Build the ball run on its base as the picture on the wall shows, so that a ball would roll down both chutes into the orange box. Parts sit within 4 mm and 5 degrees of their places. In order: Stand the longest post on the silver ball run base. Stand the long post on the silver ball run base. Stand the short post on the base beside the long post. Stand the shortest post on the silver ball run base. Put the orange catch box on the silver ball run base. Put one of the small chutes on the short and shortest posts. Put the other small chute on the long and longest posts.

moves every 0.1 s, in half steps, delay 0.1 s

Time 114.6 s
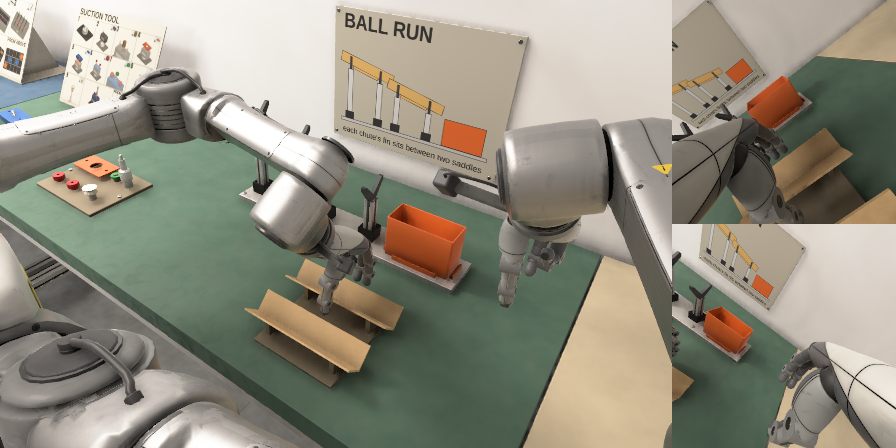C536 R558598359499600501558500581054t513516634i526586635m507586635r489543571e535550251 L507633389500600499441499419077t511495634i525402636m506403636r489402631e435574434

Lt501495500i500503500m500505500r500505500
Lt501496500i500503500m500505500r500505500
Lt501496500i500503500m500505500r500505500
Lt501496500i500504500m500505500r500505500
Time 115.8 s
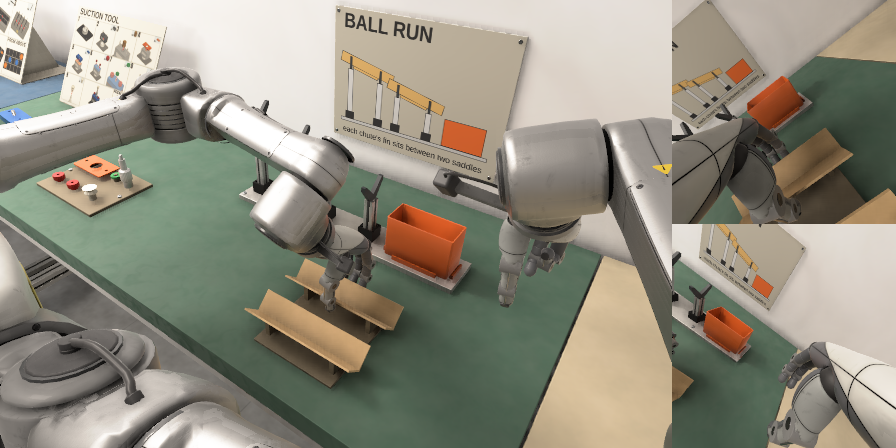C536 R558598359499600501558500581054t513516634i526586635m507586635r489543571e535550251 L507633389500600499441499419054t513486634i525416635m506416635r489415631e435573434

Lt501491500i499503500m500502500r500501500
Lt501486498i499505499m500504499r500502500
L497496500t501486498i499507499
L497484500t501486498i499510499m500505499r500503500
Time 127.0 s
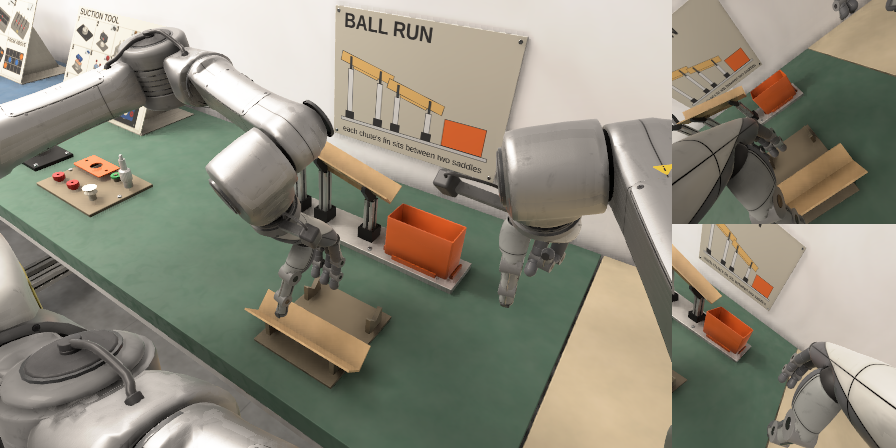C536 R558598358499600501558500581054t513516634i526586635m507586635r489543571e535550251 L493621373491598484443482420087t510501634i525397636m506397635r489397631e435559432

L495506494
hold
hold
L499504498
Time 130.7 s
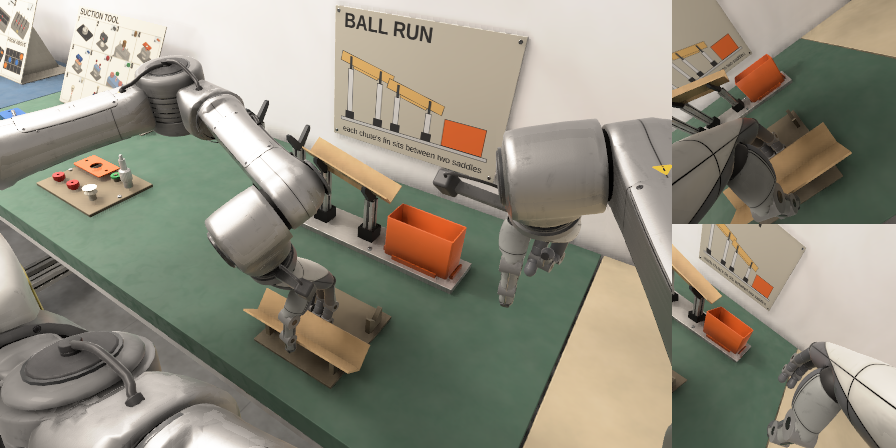C536 R558598359499600501558500581054t513516634i526586635m507586635r489543571e535551251 L492635368492598483443481420041t513481634i525422636m506425636r489419631e438568430

L497484502t501485497i499508498m500502499r500502500
L498480501t501486497m500504499r500502500
L498478501t501485497i500508499m500506499r500502500
L498476501t501486498r500502500
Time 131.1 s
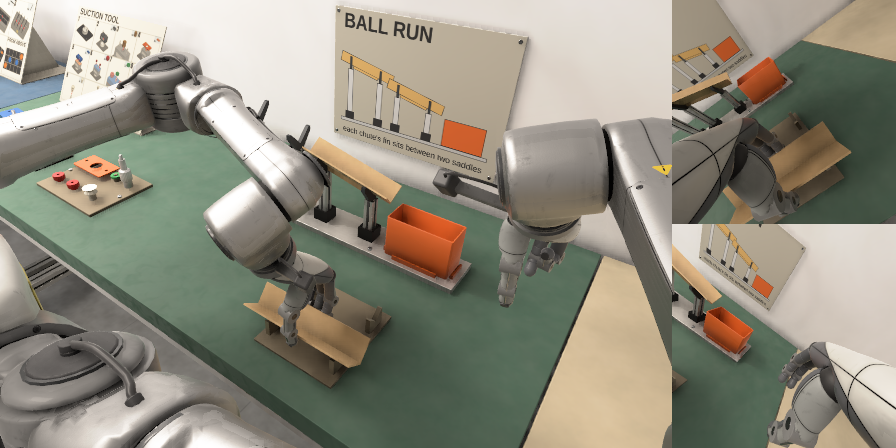C536 R558598359499600501558500581054t513516634i526586635m507586635r489543571e535551251 L492632369492598483443482420037t514478634i525424635m506425635r489422631e438567430

L500474503t500486498m500505499r500502500
L498474504t500486498r500502499
L498476504t501485497r500502499
L497478502t501485497
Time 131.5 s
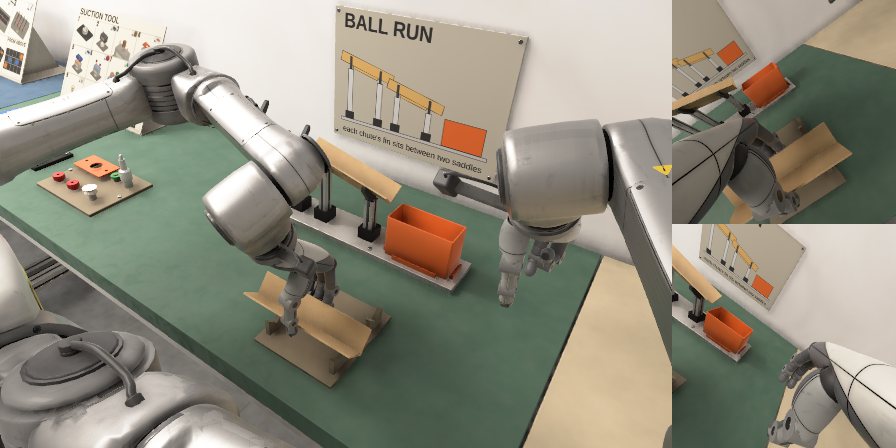C536 R558598359499600501558500581054t513516634i526586635m507586635r489543571e535551251 L492627369492598483443482420037t514478634i525424635m507425635r489423631e437564431

L497478502t501485497r500501500
L498480504t501486497
L498486504t500486497
Lt500485497
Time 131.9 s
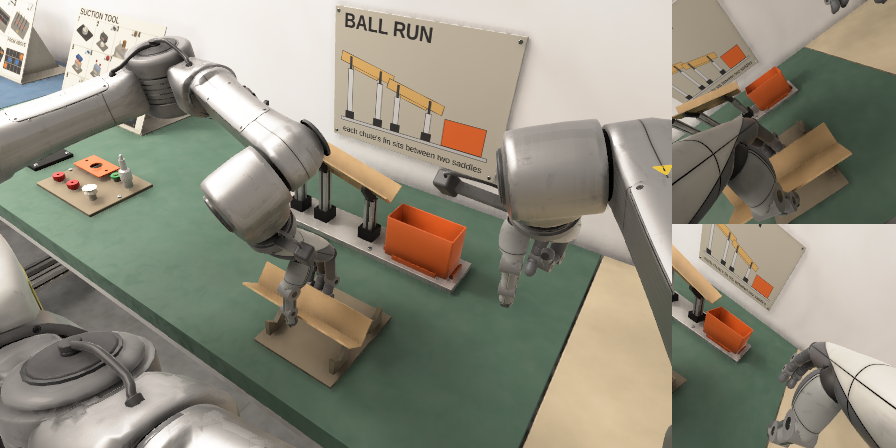C536 R558598359499600501558500581054t513516634i526586635m507586635r489543571e535551251 L492623370492598483443482420037t514478634i525424635m507426635r489423631e436561431

Lt500485498
Lt500485498
Lt500485498
L497492502t500485497
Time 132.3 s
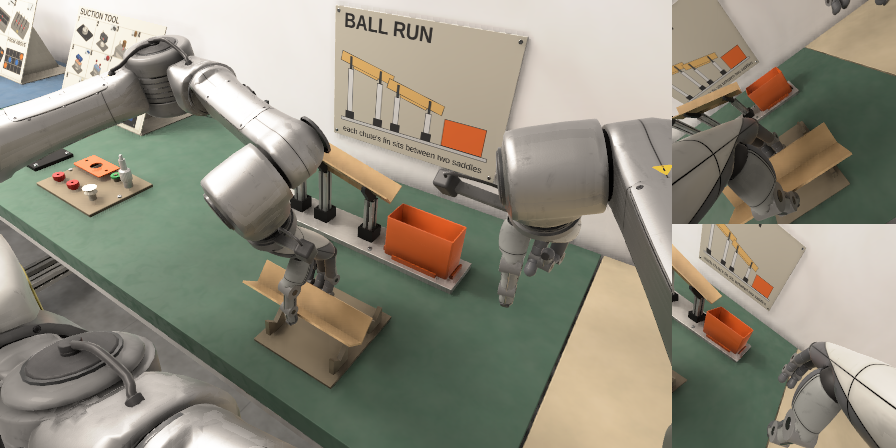C536 R558598359499600501558500581054t513516634i526586635m507586635r489544571e535551251 L492623370492598483443481420037t514478634i525424635m507426635r489423631e436561431

L497482512t500485497
L496472521500500503500t500485497
L495466526t500485497
L493464530500500503500t500485497
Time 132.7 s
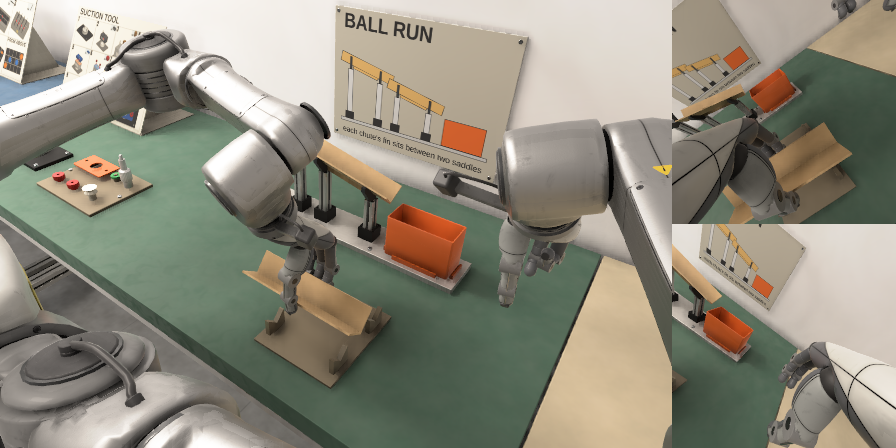C536 R558598359499600501558500581054t513516634i526586635m507586635r489544571e535551251 L492619373491598483443481420037t514478634i525424635m507426635r489423631e434559433

L491464532t500485497
L493464533502500503500t500485497
L491464534501500504500t500485497
L489464538501500504500t500485497
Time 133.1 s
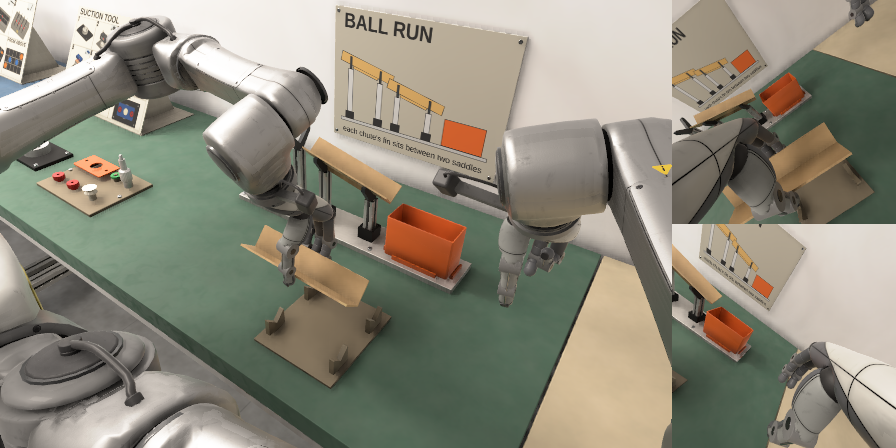C536 R558598359499600501558500581054t513516634i526586635m507586635r489544571e535551251 L491612380489598483443480420037t514478634i525424635m507426635r489423631e429555436

L486466541t500485497
L484464545501500502500t500485497
L482464546501500504500t500485497
L479464549t500485497e463466518
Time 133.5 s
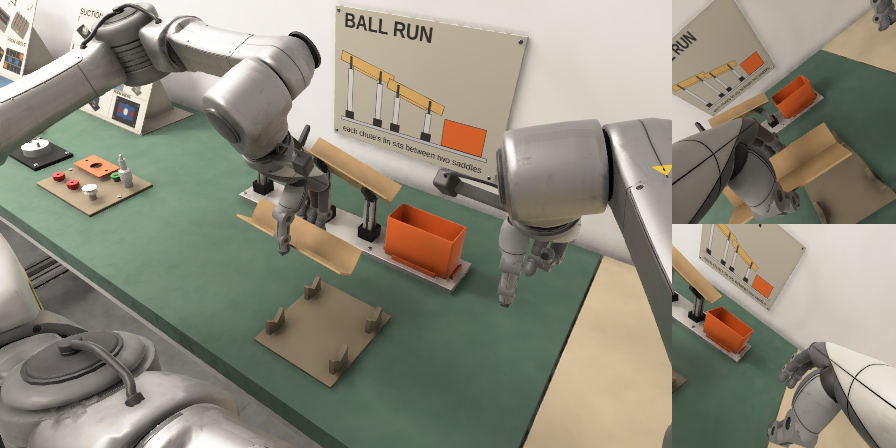C536 R558598359499600501558500581054t513516634i526586635m507586635r489544571e535551251 L489605389487598483444479420037t514478634i525424635m507426635r489423631e423552441

L476464551501500504500t500485497
L474462555501498504500t500485497
L471464557501498504500t500485497
L469464559501500504500t500485497
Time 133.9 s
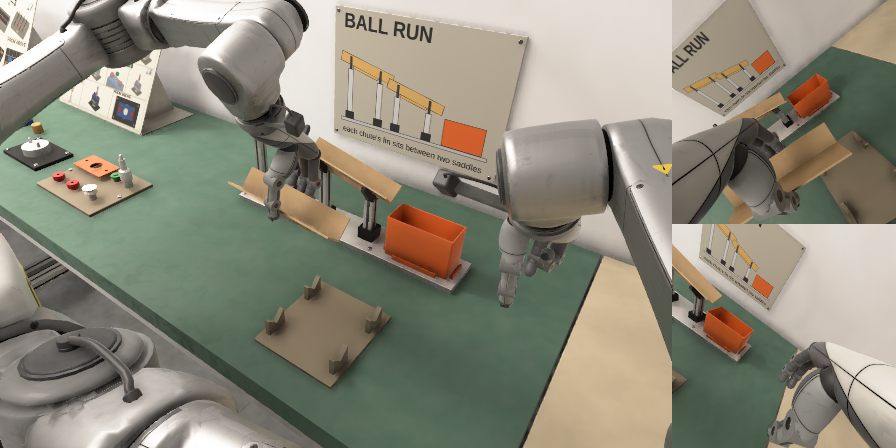C536 R558598358499600500558500581054t513516634i526586635m507586635r489543571e535550251 L484598400484597483445477420037t514478634i525424635m507426635r489423631e414546445

L466468558501500504500t500485497
L468470560501500504500t500485497
L470470563501500504500t500485497
L471470565502500506500t500485497
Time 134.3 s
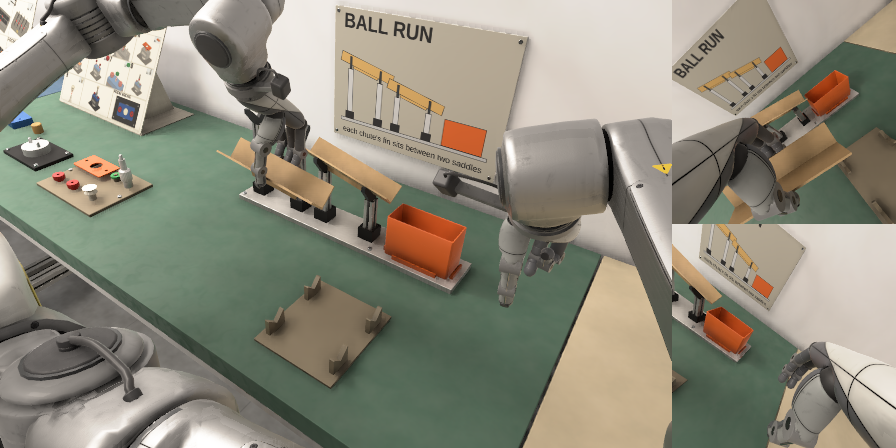C536 R558598359499600501558500581054t513516634i526586635m507586635r489543571e535550251 L478592413481597484446476420037t514478634i525424635m507426635r489423631e404544450

L473474566t500485497
L474476565502498503500t500485497
L477478568502498503500t500485497
L478480567502500506500t500485497
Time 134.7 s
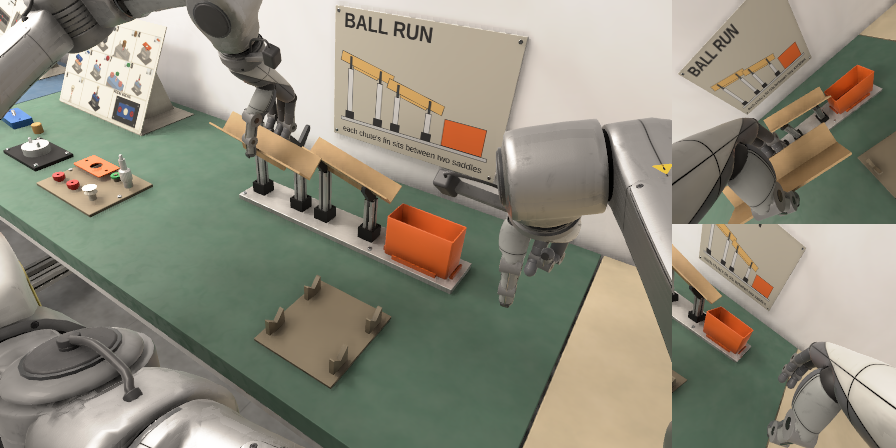C536 R558598359499600501558500581054t513516634i526586635m507586635r489544571e535550251 L473586426479596485447475419037t514478634i525424635m507426635r489423631e395543454

L477482568t500485497
L477484568501500504500t500485497
L479486569501500504500t500485497
L485488567501498504500t500485497
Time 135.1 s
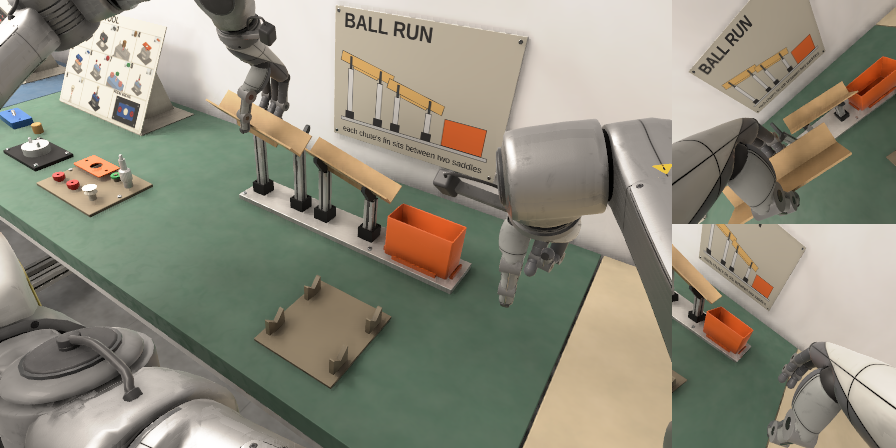C536 R558598359499600501558500581054t513516634i526586635m507586635r489543571e535550251 L469583441475596485448474419037t514478634i525424635m507426635r489423631e387543456

L492492562502498503500t500485497
L498494560502500503500t500485497
L505496556502500503500t500485497
L513498553t500485497
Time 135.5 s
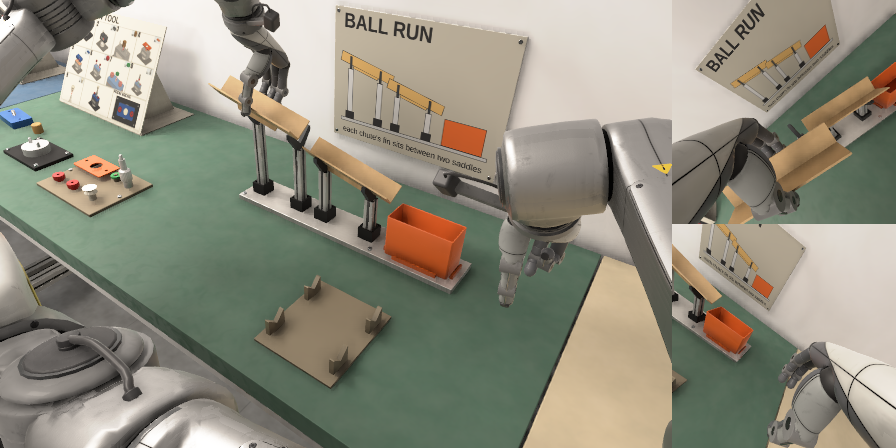C536 R558598359499600501558500581054t513516634i526586635m507586635r489543571e535550251 L468582454472595485449472419037t514478634i525424635m507426635r489423631e384543457

L522500551t499485497
L522502549t499485497
L520504543t499485497
L515510533t499485497
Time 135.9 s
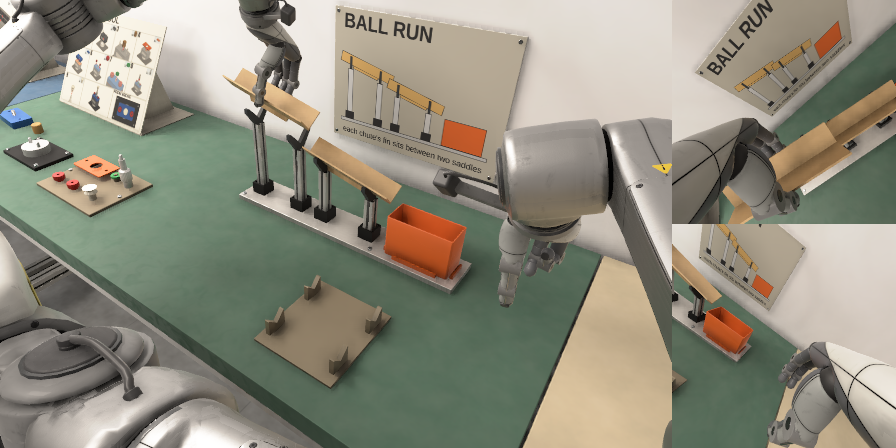C536 R558598359499600501558500581054t513516634i526586635m507586635r489543571e535550251 L473582465471595485449472418037t514478634i525424635m507426635r489423631e388544456

L513518523t499485497
L508526517t499485497
L505534514t499485497
L500530510t499485497
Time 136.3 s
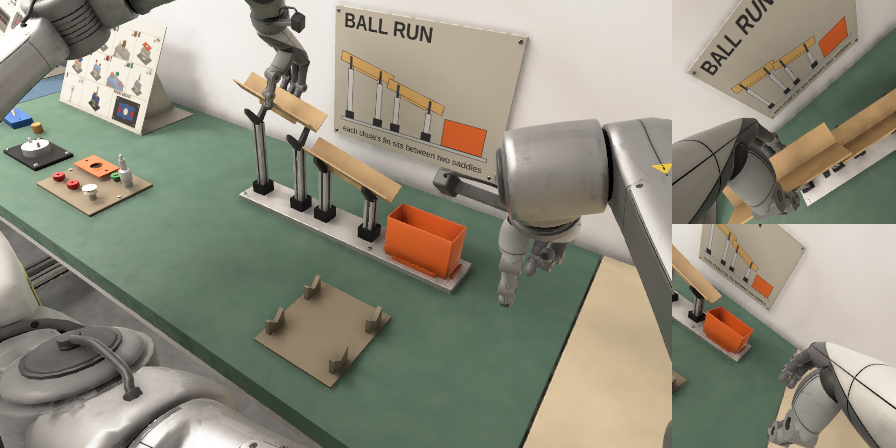C536 R558598359499600501558500581054t513516634i526586635m507586635r489543571e535550251 L476587470472595486449473418037t514478634i525424635m507426635r489423631e391546456

L498516504t499485497
L497502500t499485497
Lt499485497
Lt499485497
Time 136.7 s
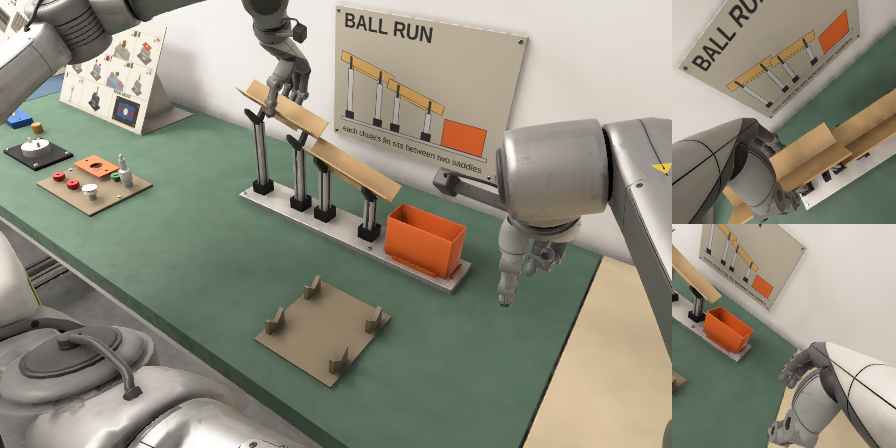C536 R558598359499600501558500581054t513516634i526586635m507586635r489543571e535550251 L476590470472595486449473418037t514478634i525424635m507426635r489423631e391549457

L496500498t499485497
L494504499t499485497
L492508499498500501500t499485497
L492510499t499485497
L493512498498500501500t499485497
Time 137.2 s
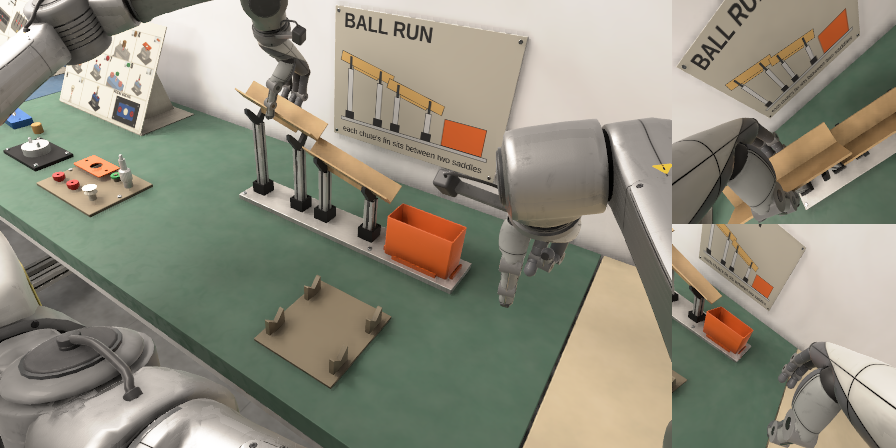C536 R558598359499600501558500581054t513516634i526586635m507586635r489543571e535550251 L476591470472595486449472418037t514478634i525424635m507426635r489423631e390549458

L493514498t499485497
L494514499498498501500t499485497
L494512499t499485497
L497510500t499485497
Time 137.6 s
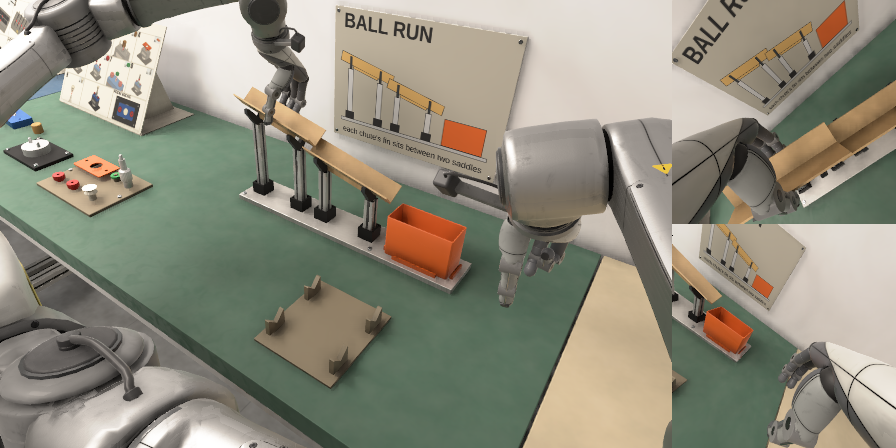C536 R558598359499600501558500581054t513516634i526586635m507586635r489543571e535550251 L475594470471594485450471418037t514478634i525424635m507426635r489423631e390551458

L497510500t499485497
L499508498t499485497
Lt499485497
Lt499485497i499506499
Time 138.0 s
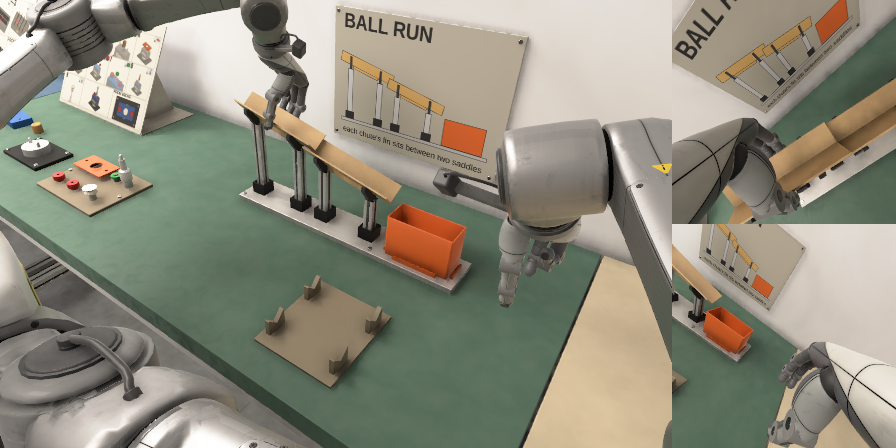C536 R558598359499600501558500581054t513516634i526586635m507586635r489543571e535550251 L475596470471594484450471418037t514478634i525424635m507426635r489423631e390552458

Lt499485497
Lt499485497
Lt499492498i500504499m500502499r500501500
Lt500499500i500501500m500501500r500501500
Lt500501500i500499500m500499500r500499500
hold
Lt500500499i500499500m500498500r500498500
Lt500501500i500499500r500498500
Lt499504500i500495500m500496500r500495500
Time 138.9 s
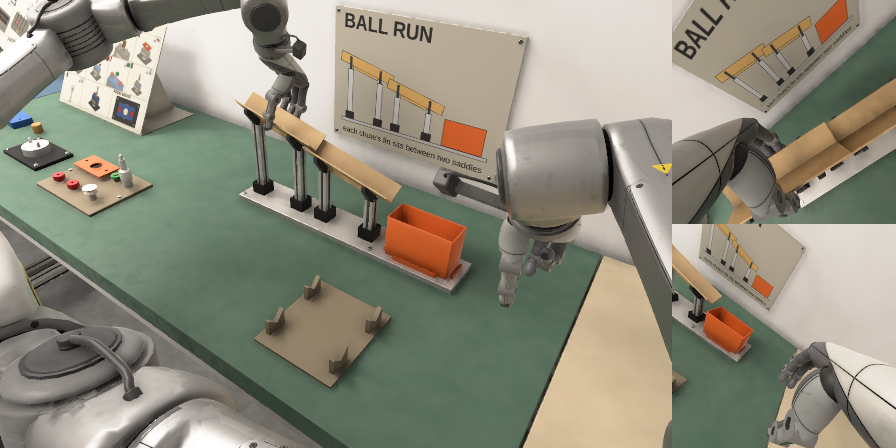C536 R558598359499600501558500581054t513516634i526586635m507586635r489544571e535550251 L475597470471594484450471418040t514480634i525423635m507424635r489422631e390552458

Lt499507500i500490500m500490500r500492500
Lt499509500i500489500m500488500r500490500
Lt498509500i500489500m500487500r500489500
Lt498510500i500490500m500489500r500489500
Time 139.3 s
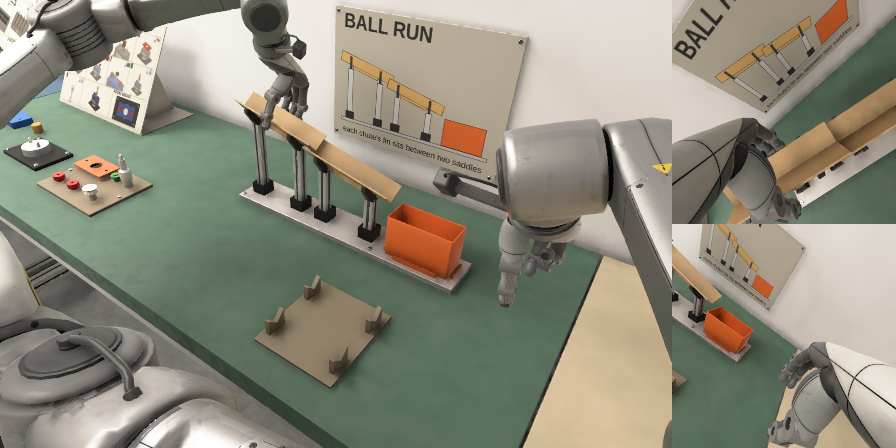C536 R558598359499600501558500581054t513516634i526586635m507586635r489543571e535550251 L475597470471594484450471418059t512488634i525412635m507413635r489412631e390552458

Lt498510500i500489500m500489500r500489500
Lt498511500i500489500m500489500r500489500
Lt498511500i500489500m500489500r500489500
Lt498510499i499493501m500489500r500490500
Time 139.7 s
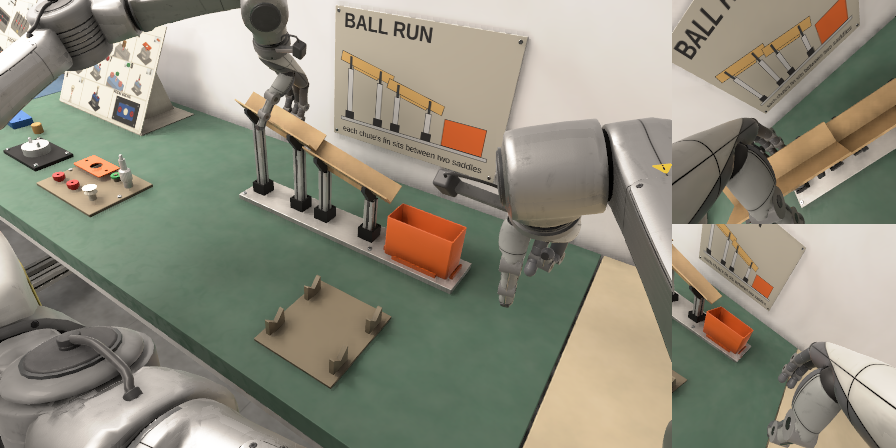C536 R558598359499600501558500581054t513516634i526586635m507586635r489543571e535550251 L475597470471594484450471418087t510501634i525398636m507398635r489398631e390552458

Lt499507499i499495500m500491500r500491500
Li500495499
hold
hold
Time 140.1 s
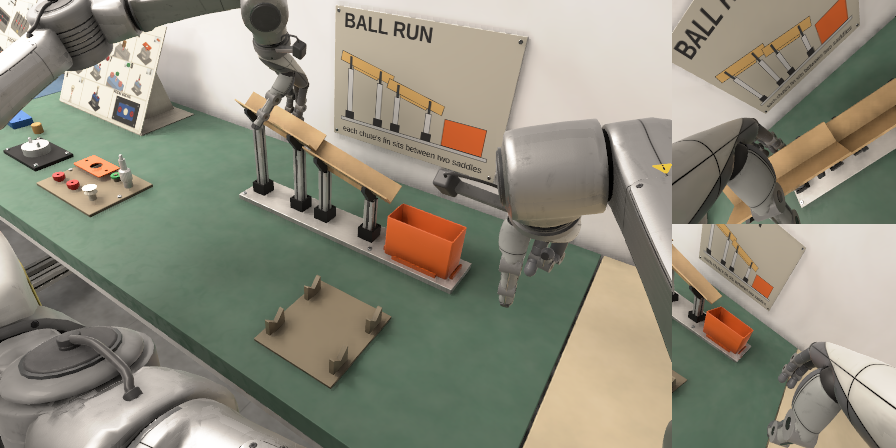C536 R558598359499600501558500581054t513516634i526586635m507586635r489543571e535550251 L475597470471594484450471418103t509510633i525392636m507388636r489387631e390552458

hold
L500480500
L503462500
L503446498
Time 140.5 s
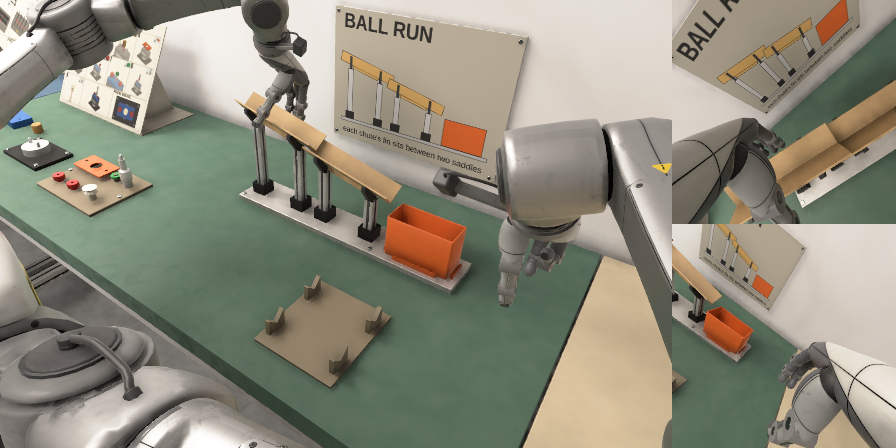C536 R558598359499600500558500581054t513516634i526586635m507586635r489543571e535550251 L475594470471594484450471418103t509510633i525389635m507388636r489387631e390551458

L501442494
L496440491500502497500
L488444484502502496500
L469454479504502492500
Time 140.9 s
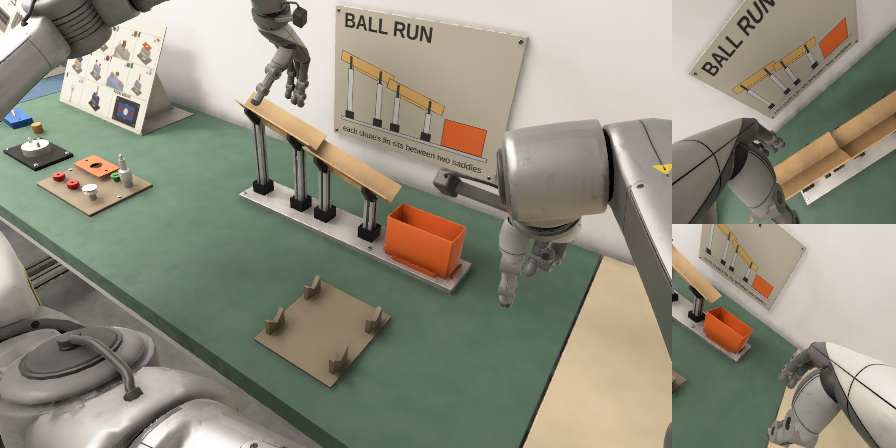C536 R558598359499600501558500581054t513516634i526586635m507586635r489544571e535550251 L476583469471595485449471419103t509510633i525389635m507388636r489387631e391546456

L450466470504502489500
L426478466505502486500
L412484461506502485500
L405490462506502485500
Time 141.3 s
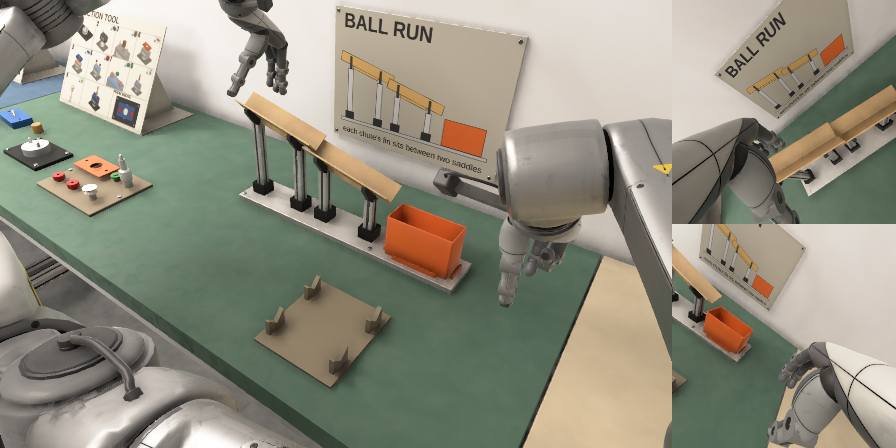C536 R558598359499600501558500581054t513516634i526586635m507586635r489544571e535550251 L465577463480597489446479418103t509510633i525389635m507388636r489387631e379542458

L408494465505502486500
L413496471504502489500
L419498476504502489500
L423500481503500490500
